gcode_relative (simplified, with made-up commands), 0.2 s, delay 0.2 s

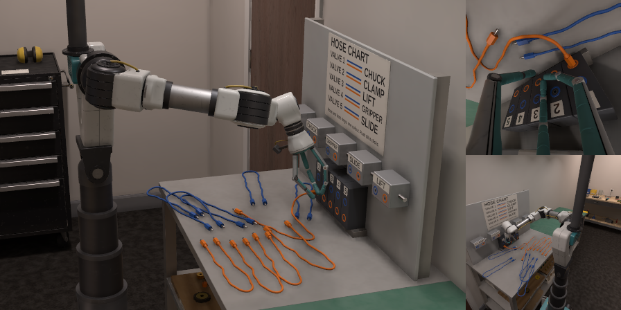R 683 -128 79, 30 -27 -91, 91 38 19, 15, tips 0 -26 200, 6 3 200, -7 4 200. Base. Camera -233 -2191 1025, 28 90 -34, 96 -29 1

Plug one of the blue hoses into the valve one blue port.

G91 G1 X0.0 Y-0.3 Z-4.4 A1.5 B-1.9 C-14.1 S13.7
M100 (middle) 2.0 -1.1 -1.2
